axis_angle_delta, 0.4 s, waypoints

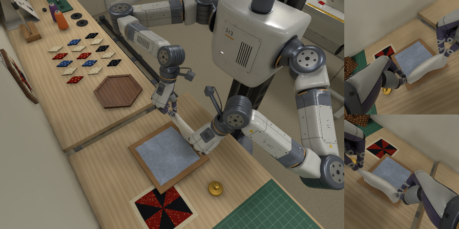R 429 -27 150, -25 24 -94, 97 4 -25, 0, tips 14 36 125, 17 50 125, 6 45 63, -10 43 56, -22 42 51. L 441 130 155, -28 -20 -94, -95 19 25, 0, tips 15 -37 126, 18 -51 126, 6 -45 63, -10 -43 56, -22 -42 51. Base. Camera 776 359 859, -39 -44 -81, -75 67 0

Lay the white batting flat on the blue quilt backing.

right position: 7.5 -0.8 -6.1; rotation: 0.01 -0.98 -0.18 14.6; thumb: 0.3 1.9 -0.6; index: 0.3 -1.6 -0.6; middle: 0.0 0.0 0.0; ring: 0.0 0.0 0.0; little: 0.0 0.0 0.0
left position: 8.3 -0.9 -6.3; rotation: -0.21 -0.96 -0.19 14.6; gripper: 0.0; thumb: 0.2 -2.0 -0.7; index: 0.2 1.8 -0.8; middle: 0.0 0.0 0.1; ring: 0.0 0.0 0.0; little: 0.0 0.0 0.0
base: 0.0 0.0 0.0
